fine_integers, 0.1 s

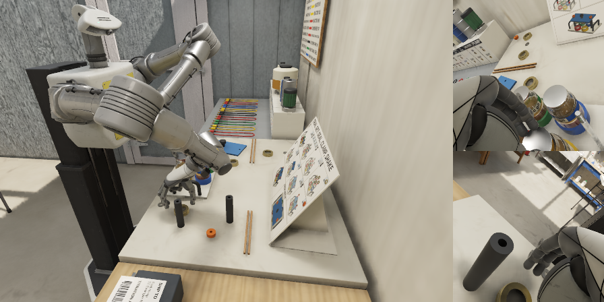R 387 -233 44, 0 0 -100, -99 -17 0, 70, tips 12 8 134, 25 93 135, 7 94 135, -11 44 71. L 343 -46 136, 0 0 -100, -72 -69 0, 25, tips 15 -32 134, 25 -72 135, 6 -74 135, -11 -46 60. Base. Camera 650 -870 583, -13 88 -46, 99 13 -2
38674,-23343,4365,-24009,20197,-29,6970,1157,787,13409,2533,9347,13519,662,9407,13520,-1078,4375,7110,34331,-4624,13563,-28866,12374,74,2466,1550,-3175,13374,2543,-7167,13491,641,-7354,13545,-1079,-4614,6038,0,0,0

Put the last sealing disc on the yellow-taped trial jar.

38672,-23342,4361,-24015,20200,-33,6991,1183,731,13397,2530,9343,13522,662,9392,13517,-1080,4374,7119,34279,-4642,12275,-28860,12384,67,1008,1640,-4718,12886,2443,-6563,13382,641,-6567,13257,-1076,-4596,6066,-2,3,-2
